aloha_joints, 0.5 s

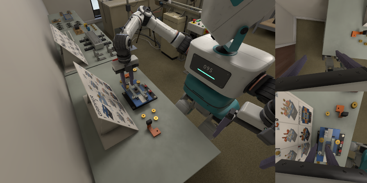R joints 133 42 -124 95 121 -86 135, 468 -244 128, 0 1 -100, -100 5 0, 34. L joints 136 62 -100 112 -58 110 -114, 346 293 207, 0 0 -100, 23 -97 0, 128. Torso joints 265. Base. Camera 684 266 651, -32 -60 -73, -85 52 -5
[2.375, 1.084, -1.752, 1.948, -1.015, 1.918, -1.981, 1.00, 2.329, 0.728, -2.166, 1.656, 2.108, -1.494, 2.359, 0.26, 0.265, 0.000, 0.000, 0.000]

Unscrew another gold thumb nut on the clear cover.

[2.375, 1.083, -1.752, 1.948, -1.015, 1.919, -1.981, 1.00, 2.320, 0.779, -2.218, 1.685, 2.067, -1.456, 2.619, 0.26, 0.264, 0.000, 0.000, 0.000]
